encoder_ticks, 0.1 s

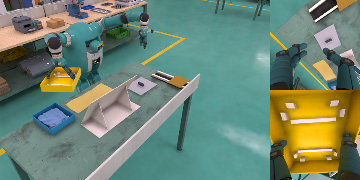R joints 115 76 -114 27 116 -104 -62, 456 -621 330, 0 0 -100, 83 55 0, 126, tips 0 -84 138, 12 81 145, -12 81 145. L joints 116 30 -85 33 -71 104 -12, 592 123 320, 0 0 -100, 77 -64 0, 43, tips 0 30 145, 12 -29 146, -12 -29 146. Torso joints 487. Base. Camera 1503 -1322 1052, -47 68 -57, 82 57 0
3362,2909,754,2358,3368,866,1344,126,0,-84,138,12,81,145,-12,81,145,3372,2391,1079,2421,1241,3228,1915,43,0,30,145,12,-29,146,-12,-29,146,487,0,0,2048

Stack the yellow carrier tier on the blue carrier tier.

3339,2962,769,2436,3361,907,1271,126,0,-115,112,12,103,120,-12,103,119,3371,2391,1079,2421,1241,3228,1914,42,0,31,145,12,-30,146,-12,-29,146,487,0,0,2048
